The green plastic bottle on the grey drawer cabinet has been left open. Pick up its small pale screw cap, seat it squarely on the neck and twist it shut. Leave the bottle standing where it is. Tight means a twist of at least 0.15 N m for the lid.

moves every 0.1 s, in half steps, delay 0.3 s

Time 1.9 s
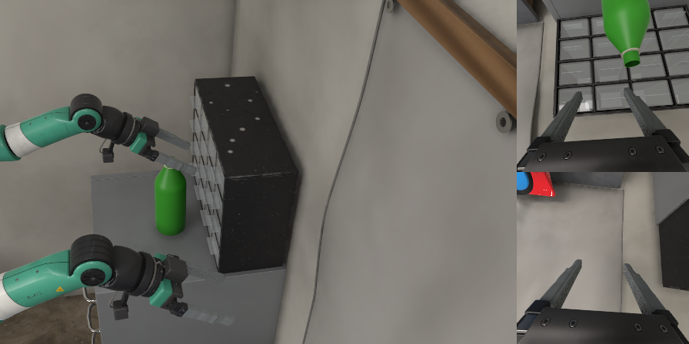C539 R509702413582554520476500597080e401682386 L485702510582554520476500597080e377682483

hold
R500496500 L500496500
R500482500e500482500 L500482500e500482500
R500464500e500464500 L500464500e500464500
R500448500e500450500 L500446500e500450500
R500440500e500448500 L500438500e502448500
R500440500e502448500 L500440500e502448500
R500444500e500448500 L500446500e500448500
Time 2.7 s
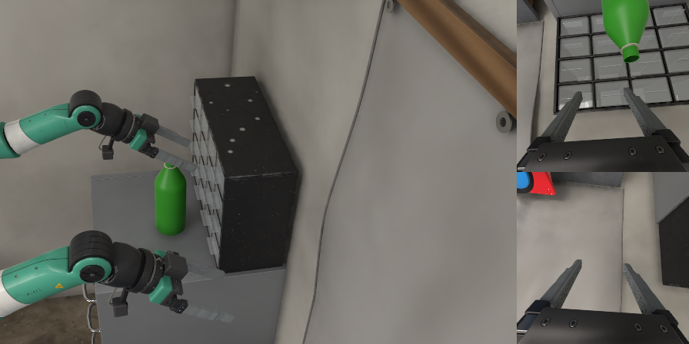C539 R509699413582554520476500597080e401679386 L485699510582554520476500597080e377679483

R500448500e500448500 L500450500e500448500
R500452500e500448500 L500454500e500448500
R500462500e498452500 L500464500e498452499
L500480500
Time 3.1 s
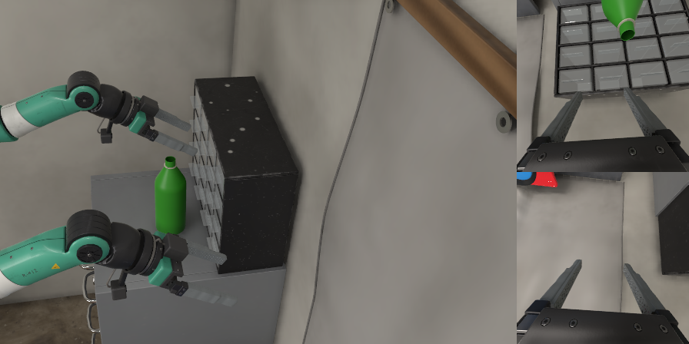C539 R509688413582554520476500597080e401669386 L485688510582554520476500597080e377669483

hold
hold
hold
hold
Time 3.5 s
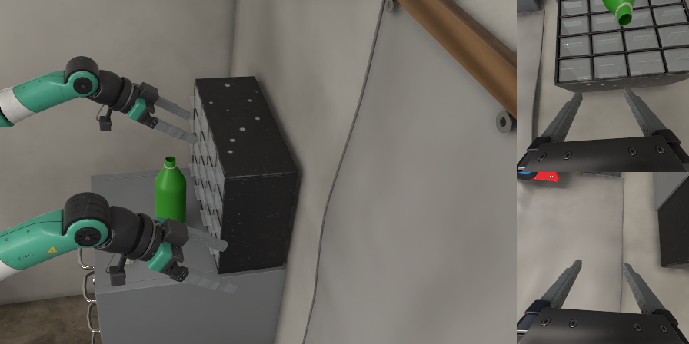C539 R509681413582554520476500597080e401661386 L485681510582554520476500597080e377661483

hold
B501502500
B505509502
B511518504
B517528506
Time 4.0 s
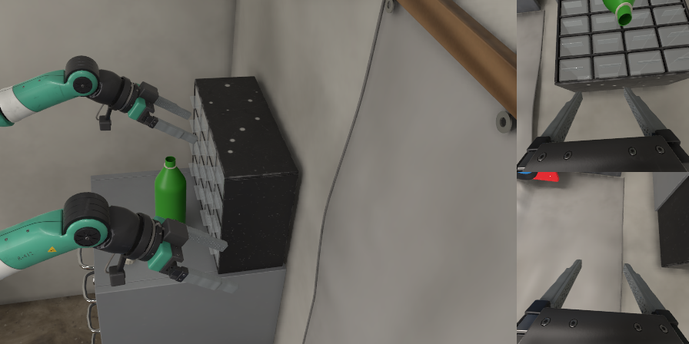C539 R509681413582554520476500597080e401661386 L485681510582554520476500597080e377661483

B521536508
B525543510
R500500502 B529549511
B532554512
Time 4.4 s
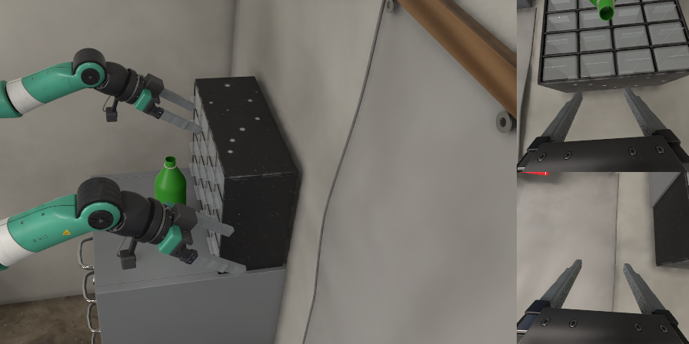C539 R512681425581554521475500597080e404661395 L487681521581554521475500597080e379661491

B533557512
B533558512
B533557512
B532555512
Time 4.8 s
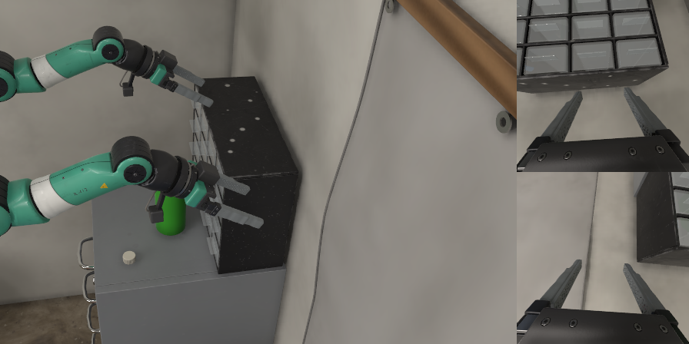C539 R519681455581554524471500596080e412661419 L491681550581554524471500596080e383661515

B530551512
B527546511
B523539509
B518532507
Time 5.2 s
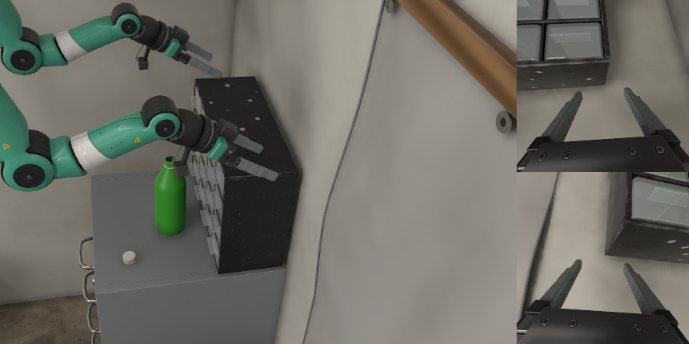C539 R526681488580554527468500595080e420661448 L494681582580554527468500595080e388661543

B513523505
B508513503
hold
hold
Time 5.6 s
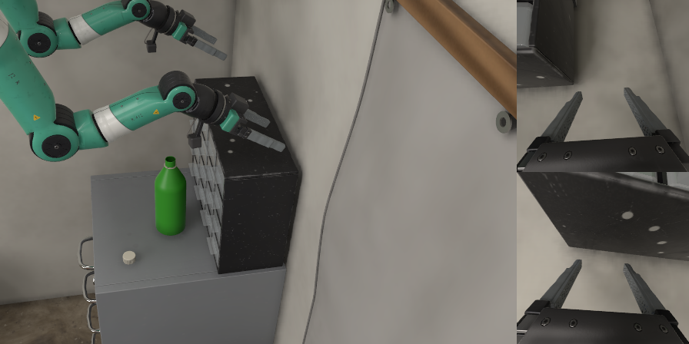C539 R530681510579554529466500594080e425661470 L495681603579554529466500594080e391661563

R484498493503500493476 L491500496501500496500 B500500500
R466496487505500486500 L480498494502500491500
R429500476509500475500 L458500487505500486500
R401502464511500469500 L444500480508500480500
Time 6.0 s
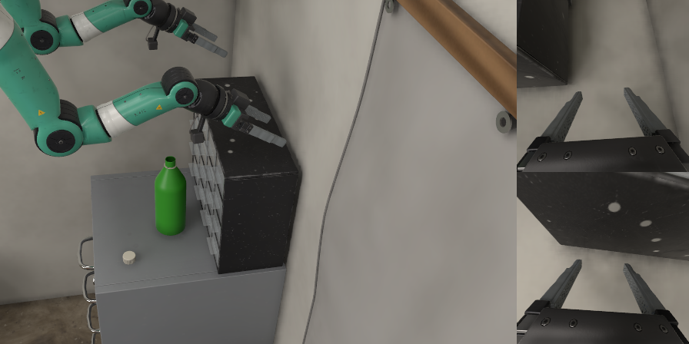C539 R530681512579554529465500594080e426661474 L495681606579554529465500594080e391661567

R376510455513500466500 L431500475509500477500
R369514450511500469500 L428502472509500477500
R369524449510500473500 L425506470508500480500
R369532449509500475500 L423514471506500482500
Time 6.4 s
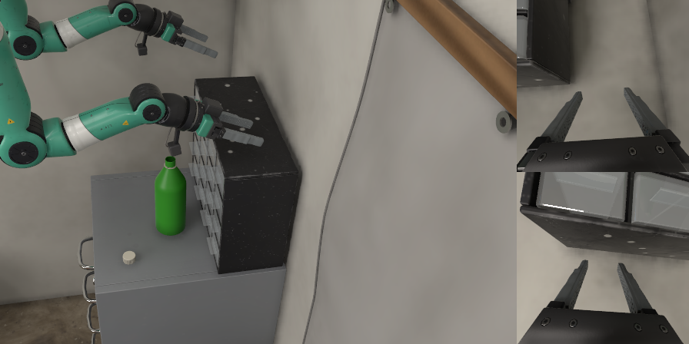C539 R516681508586540532465500594056e410665468 L488681603584545531465500594080e382664564

R371544450509500475500 L426518472505500485500
R376552453513502478500 L429522476506500488500
R390560462533506499500 L431528475504500491500
R409562470554510520500 L432532475504500491500
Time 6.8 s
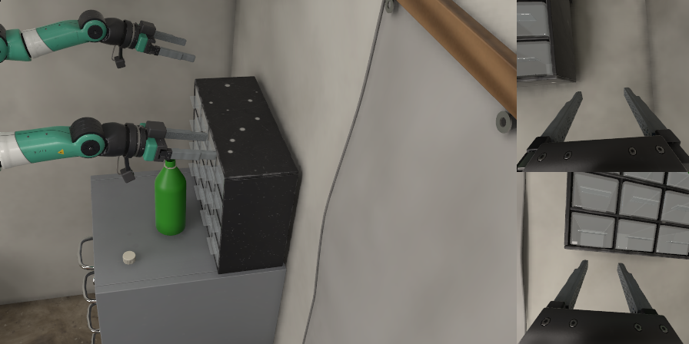C539 R493685498591523534465500594056e382662458 L474682598589533533465500594080e364665557

R433558479570514535500 L434540474505500486500
R451552485577516539500 L437544478506498482500
R465548492577518538500e506494464 L443546483506498482500
R470546495573518538500e511496460 L448544481505500486500
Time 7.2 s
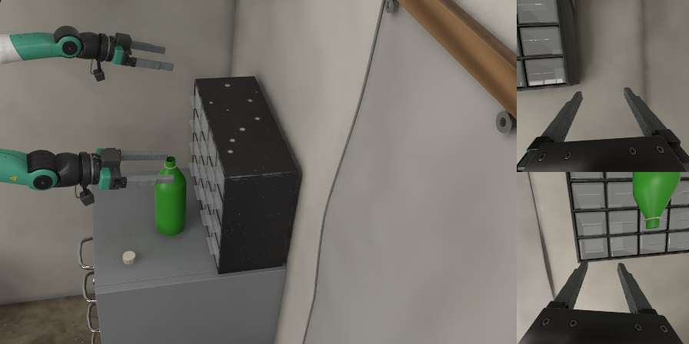C539 R473696492593517534470477593056e368655451 L461687593590526533465500594080e350663552

R470548495571518541500e519496457 L463544464503508493500
R470552497572520545500e521498458 L480544439500518502500
R471556499573522547500e536500453 L496542423497526507500
R473558500573526549500e546502450 L505536417497528507500
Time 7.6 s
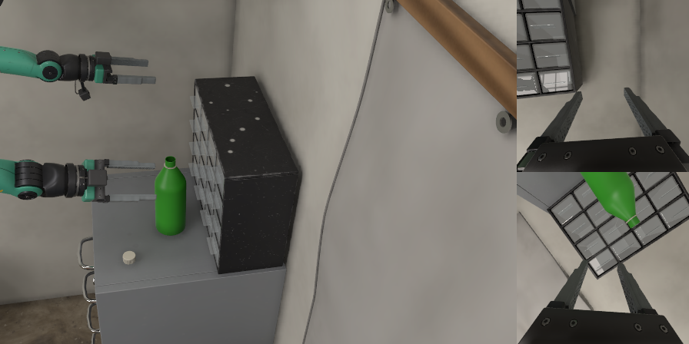C539 R467705490591523533491431572056e368654446 L450696589592516534465500594080e342660549

R473560500572528551500e549502456 L511532415497530507500
R475562500568532554500e539504474 L514530412499530506500
R477564499566536554500e532506486 L516528410499530504500
R479562499564540553500e524508498 L518524410499530504500
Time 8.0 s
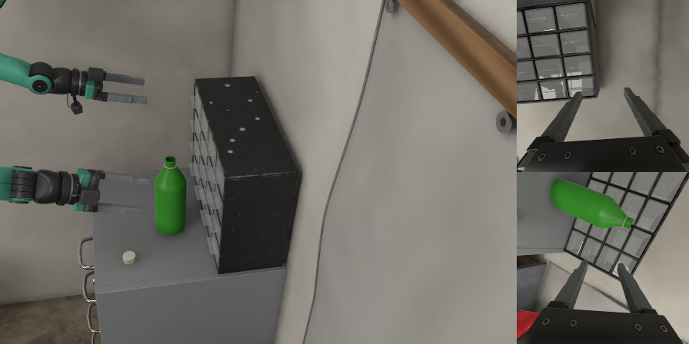C539 R461715490588534534523408533056e374654437 L449703576596519520480500598080e339659552

R481562498559544552500 L520522411499530502500
R484560500557548552500 L520520411500530502500
R484560502553554551500 L520518411500530502500
R484558502551558550500 L520518411500528502500
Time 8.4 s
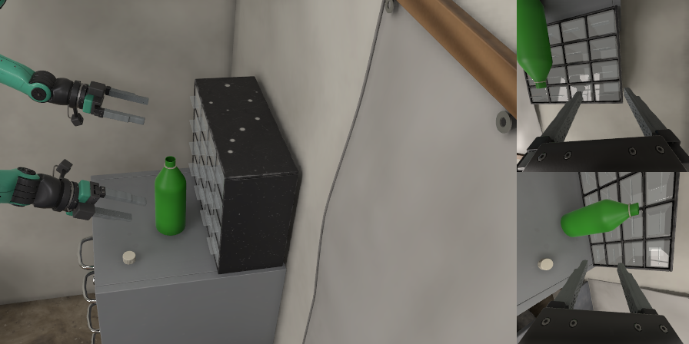C539 R457726489581549532555418485056e380655433 L452708560598522502498500600080e341660557

R486558501548562548500 L520520411500528502500
R487556499546564547500 L518520410500526502500
R490550500543564541500 L517522414501524504500
R492544500538562538500 L516522418499522504500
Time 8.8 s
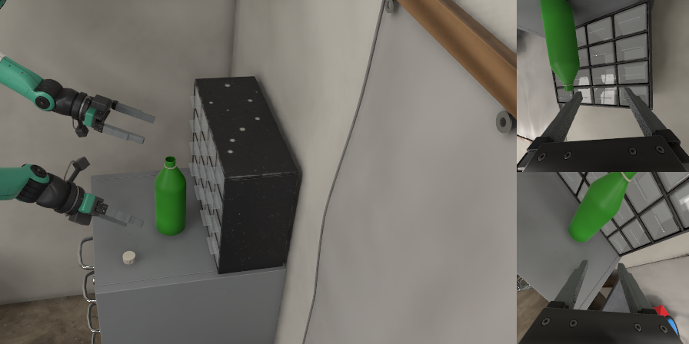C539 R454737490573564524563451440056e384657435 L456712545596523485516500599080e346662561

R492538500532556532500 L511524432501518504500
R494530499525546527500 L506526447501514506500
R496522501517532519500 L500524465501510506500
R498514499511522512500 L499518480
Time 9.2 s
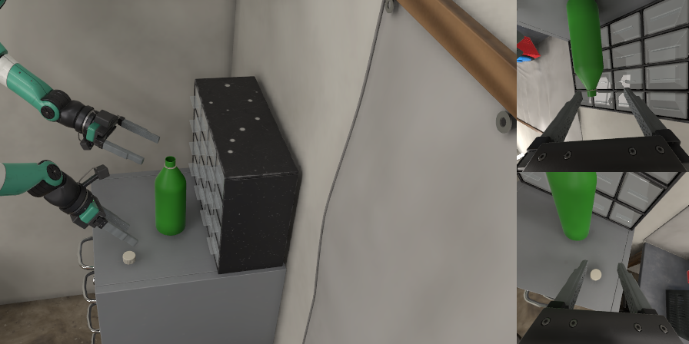C539 R453746489563576516540485410056e386660442 L459716530593524471529500596080e354664563

R498508500506512507500 L498510490501504504500
R500502500 L501504496500502502500
R500500500
hold
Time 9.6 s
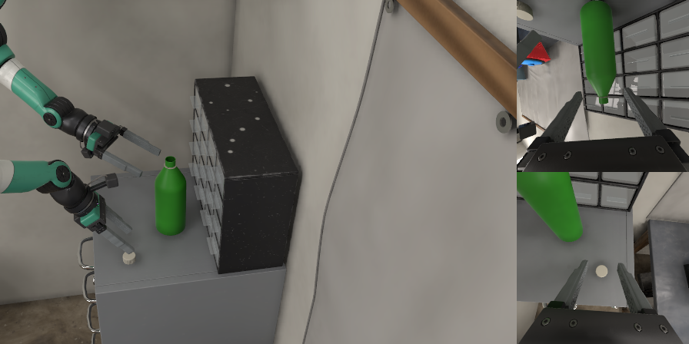C539 R452750489557582512522499402056e387661446 L460720524590527467535500594080e359665562

hold
R500508500500500500489 L509502496
R500518500 L522506491
R500532500 L542512486
R500540498 L554516483
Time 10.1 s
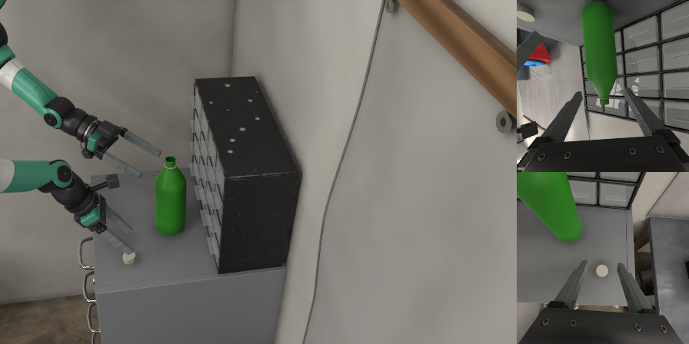C539 R452750489556582512521500402056e387661446 L460720524590528466535500594080e359665562

R500544498 L559518480502500500500
R498544499502500500500 L559520478
R498538500 L553516479
R498530500 L543512484
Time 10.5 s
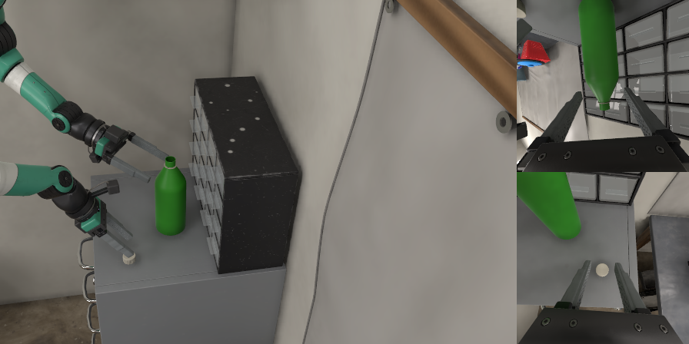C539 R452755489556582512521500402045e389662449 L466722522590527466535500594080e367665559

R498522500 L530510487
R498514500 L521508491
L511504495500500500500
hold
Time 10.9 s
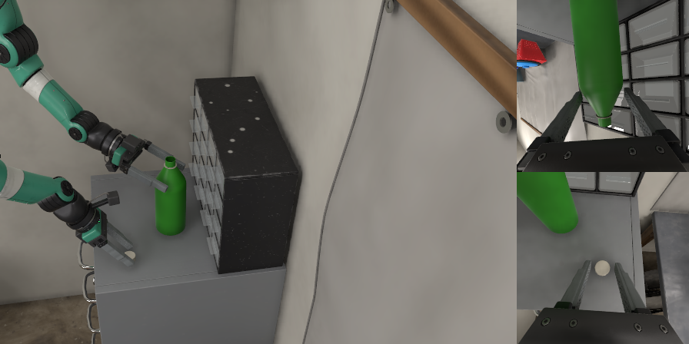C539 R452762489557582512521500402045e392664453 L476725518590527466535499594080e380664554

L500502500
R500500500500500500460 L500500500500500500460
R500500500500500500460 L500500500500500500460
R500500500500500500460 L500500500500500500460
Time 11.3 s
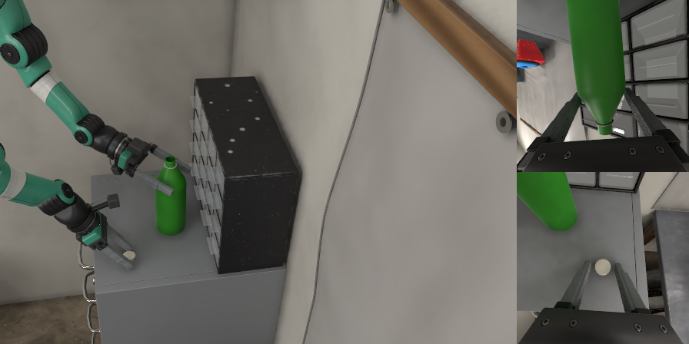C539 R452764489556582512521500402045e394664454 L479726517590527466535499594080e385663552

L500500500500500500460
R500500500500500500470 L500500500500500500490
L500500500500500500490
L500500500500500500490
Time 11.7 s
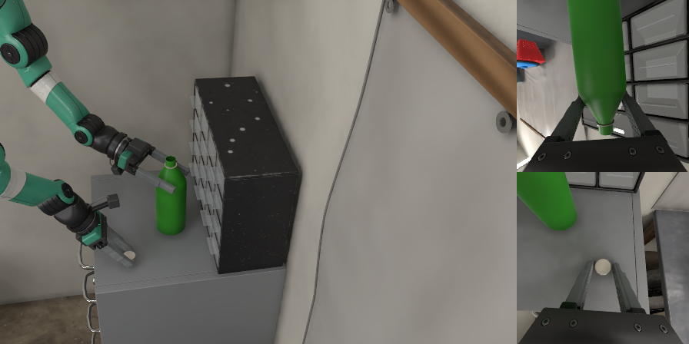C539 R452764489556582512521500402030e394664454 L479726517590527466535499594062e386663552

L500500500500500500490
hold
hold
hold
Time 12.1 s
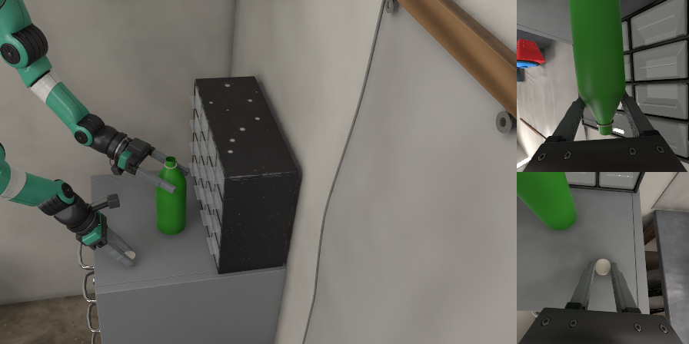C539 R452764489556582512521500402029e394664454 L479726517590527466535500594060e386663552

hold
R500488500
R500472500
R503442505
R505414511
R506390517
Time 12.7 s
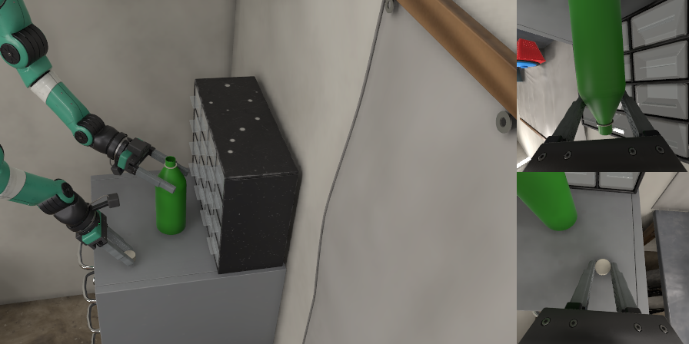C539 R452763489556582512521500402029e393664454 L479726517590527466535500594060e386663552

R509378522500498498500
R516372531
R520372543
R524378550500500500500
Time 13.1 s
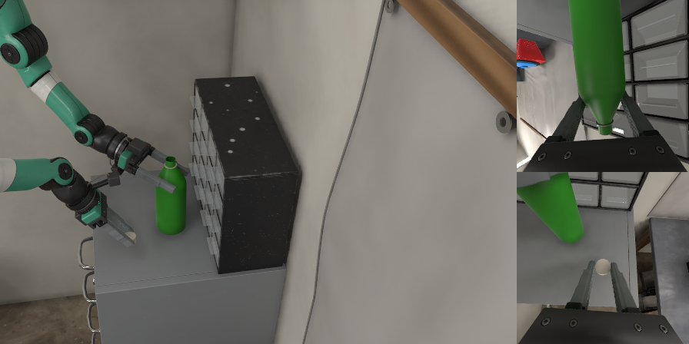C539 R453744492556582512521500402029e386660444 L479726517590527466535500594059e386663552

R527382555
R533386562500498500500
R539392569
R546416575
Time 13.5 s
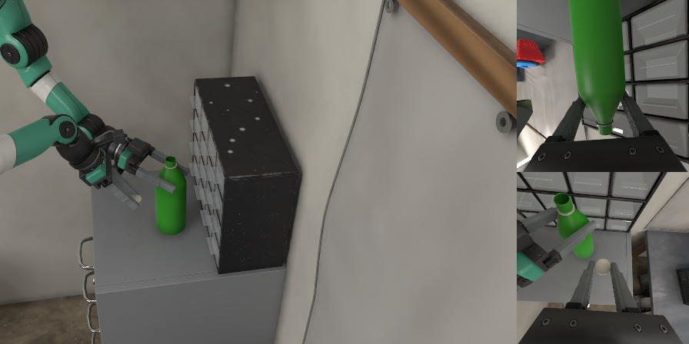C539 R457721500556582513522500402029e388661443 L479726517590527466535500594059e386663552

R554442574
R555478559500498500500
R551506542
R540516523
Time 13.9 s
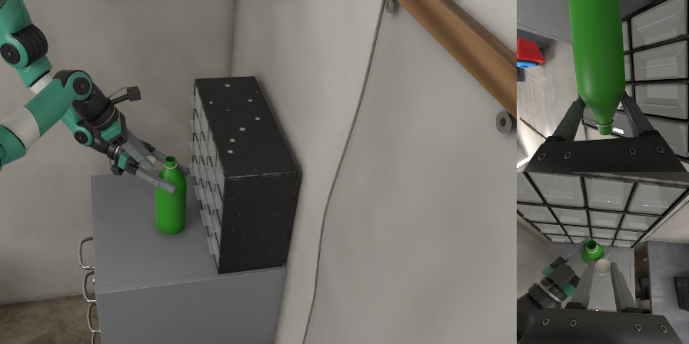C539 R463706512556582513523500403029e394664452 L479726517590527466535500594059e386663552

R527514512
R514510505
R504510501
hold
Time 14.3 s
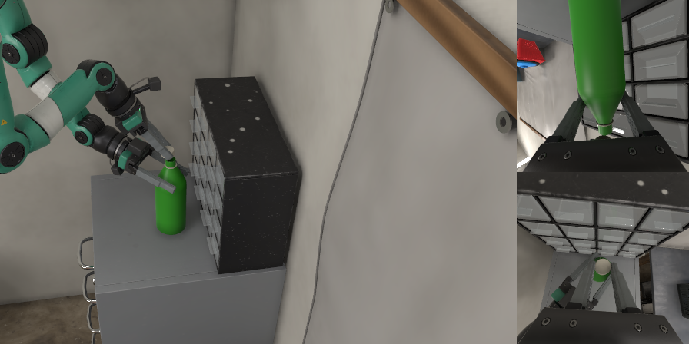C539 R472706519556582514524500403029e401665463 L479726517590527466535500594059e385663552

R500506500
hold
hold
R498502500
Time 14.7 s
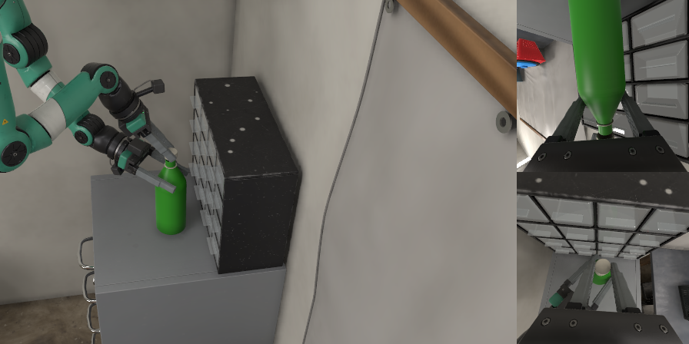C539 R473707519556582514524500403029e402665464 L479726517590527466535500594059e385663552

hold
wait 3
R498502500
R497504503
R497506503
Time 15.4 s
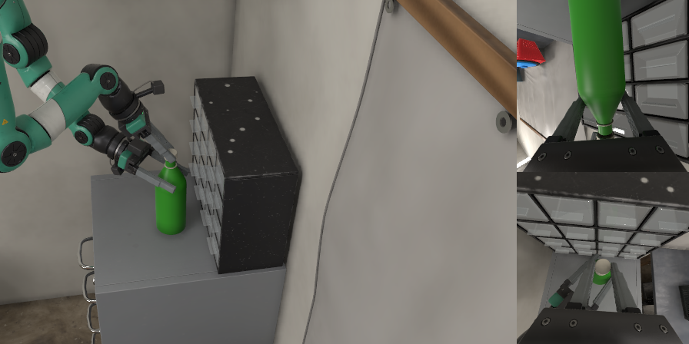C539 R473708520556582514524500403029e402665464 L479726517590527466535500594059e385663552

R500506502
R500506500
R500508500
R500510500
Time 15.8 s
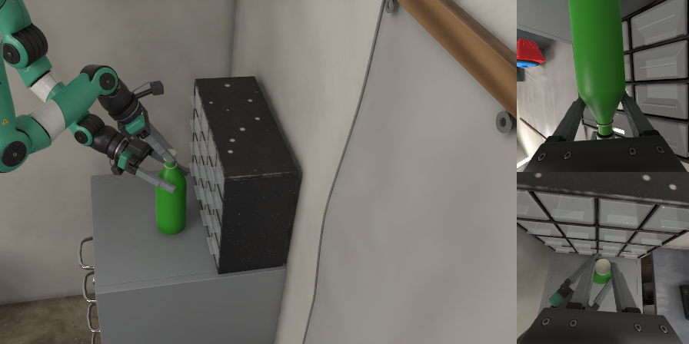C539 R472709520556582514524500403029e402665464 L479726517590527466535500594059e385663552

R500510500
R500508500
R500508498
R500506500
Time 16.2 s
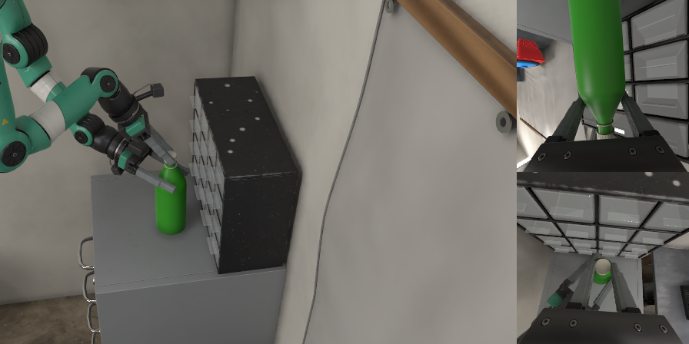C539 R473710520556582514524500403029e402665464 L479726517590527466535500594059e385663552

R500506500
hold
R500500500 L500500500
hold
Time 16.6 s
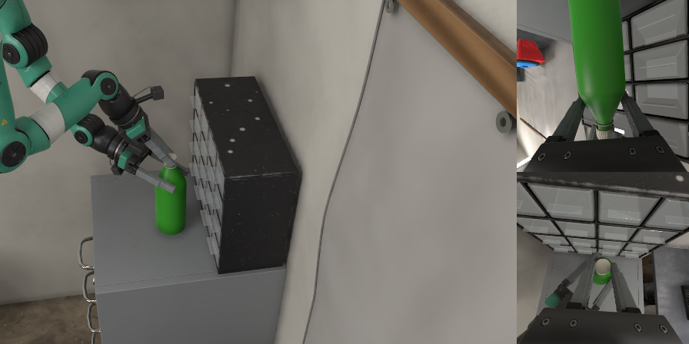C539 R473712520556582514524500403029e401665464 L479726517590527466535500594059e385663552

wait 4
R500500500500512500500
R500500498500526500500
R500502498498542500500
R500502498498556500500
R500502498500564500500
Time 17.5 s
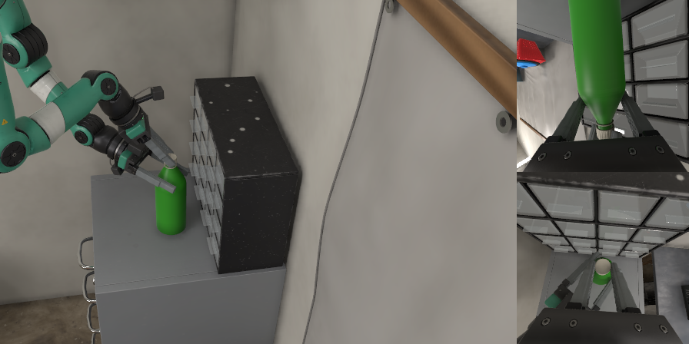C539 R473712520557582512520500402029e402665465 L479726517590527466535500594059e385663552

R500502498500566500500
R500502498500566500500
R500502498500566500500
R499502496500566500500
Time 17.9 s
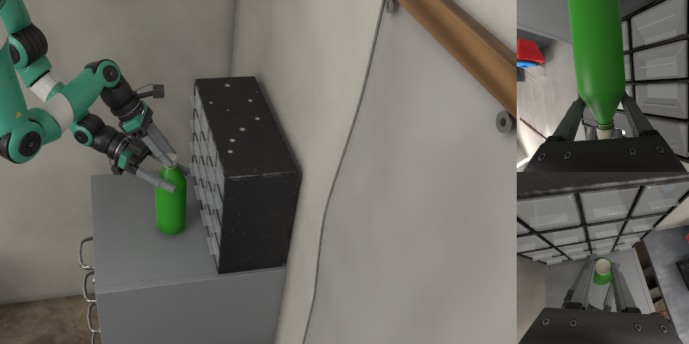C539 R473712520557582491485500401029e408664475 L479725517590527466535500594059e385663552

R497502497500566500500
R497502497500566500500
R497502497500566500500
R497502497500566500500
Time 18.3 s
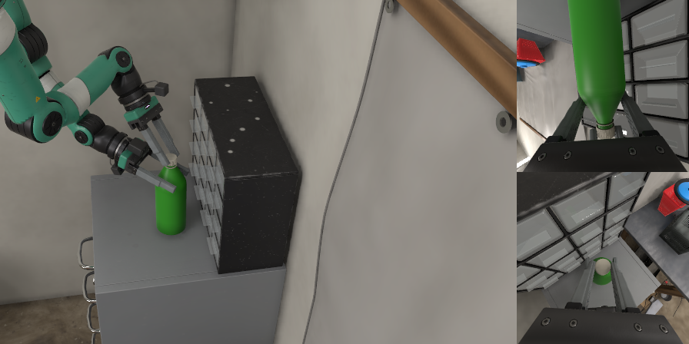C539 R473712519550582471450500413029e413662485 L479725517590527466535500594059e385663552

R496502499500566500500
R496502499500564500500
R498500499500560502500
R498500499500546502500
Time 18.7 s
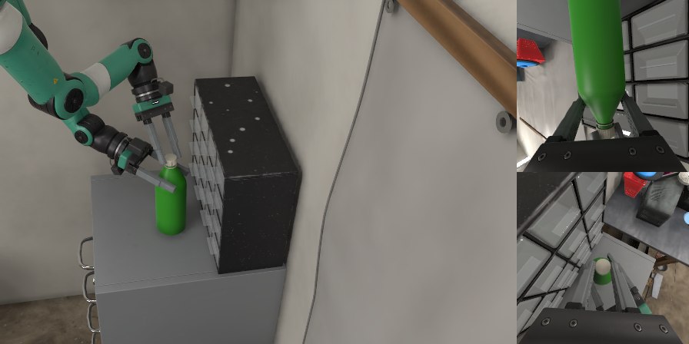C539 R472712519534582454419501442029e421656497 L479725517590527466535500594059e385663552

R498500499500532502500
R498500500500516500500
R498500500
hold
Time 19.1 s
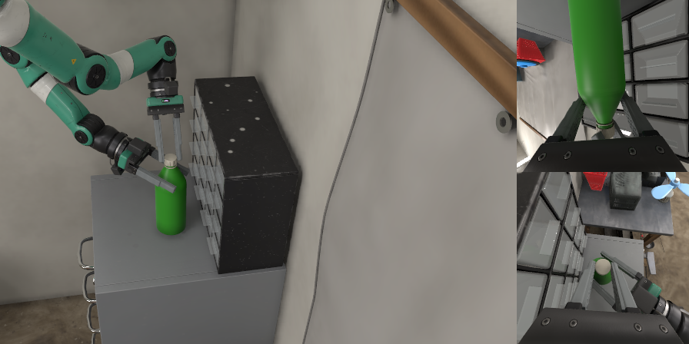C539 R472712519514582444403501476029e430647506 L479725517590527466535500594059e385663552

hold
R498500500500500500515
hold
hold
R500500500
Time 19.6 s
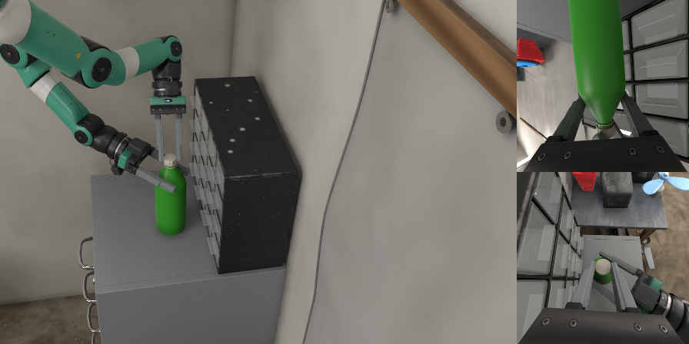C539 R472712519511582444402501483029e432645508 L479725517590527466535500594059e385663552

hold
hold
R502500500500490502500
R502500500500472500500
R500500500500446500500
